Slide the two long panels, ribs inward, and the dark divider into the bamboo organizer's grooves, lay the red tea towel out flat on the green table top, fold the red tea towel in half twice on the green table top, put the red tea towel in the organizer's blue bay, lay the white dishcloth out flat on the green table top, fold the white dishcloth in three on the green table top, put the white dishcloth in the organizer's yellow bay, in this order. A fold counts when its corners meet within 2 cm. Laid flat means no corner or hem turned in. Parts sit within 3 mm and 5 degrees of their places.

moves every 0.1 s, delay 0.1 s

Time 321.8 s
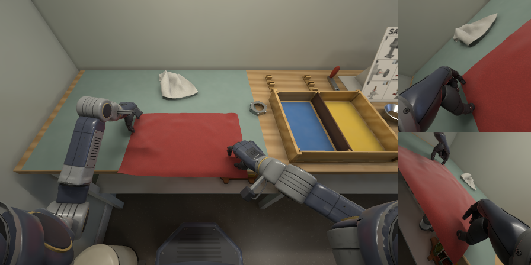C555 R528633315484595527453469582017t515524624i516569625m506543575r490540566l478539559e612594234 L430634357500600501493501400032t515487625i516423626m507457569r490460561l479461555e411617263 E500555

L500503495t501490499i500508499m500500497l500500498
L500503494t501486498i500512498m500500497r500499498l500499498
L500503495t501490499i500508499m500500497r500499498l500499498
Rt500496501 L500503495t501489499i501509499m500499498r500499498
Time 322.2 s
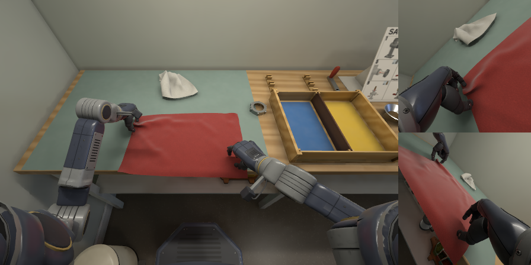C555 R528633315484595527453469582017t515524624i516569625m506543575r490540566l478539559e612594234 L430635356500600501493501400017t515477623i516432624m507457566r490459559l479460553e412618262 E500555

L500502495t500495500i500503500m500499498l500499498
L500502495t501493499i501506499m500499499r499499498
L500502495t501496500i500503500m500499499l500499499
L500502496t501499500i500501500
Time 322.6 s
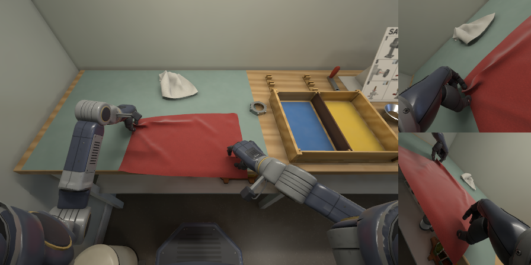C555 R528633315484595527453469582017t515524625i516569625m506543575r490540566l478539559e612593234 L430635354500600501493501400007t515469623i516439623m507456563r490458556l478459551e413619260 E500555

L500502497499500500500t500502501i499498501m500500501r500500501l500500501
L500502498m500501503r500500502l501501502
Lt500503501i499498501m500501504r500501504l501501503
Lm500501504r500501504l501501503
